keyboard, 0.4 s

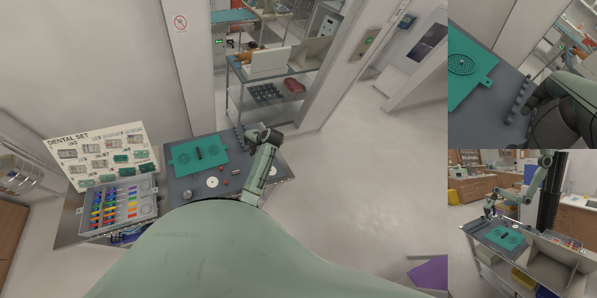R 139 748 528, -1 100 0, -29 0 96, 35, tips 20 18 148, 20 94 150, 8 52 89, -13 48 80. Base. Camera 1699, 0 82 57, 100 0 0

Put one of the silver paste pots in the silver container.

> d87 f2 w36
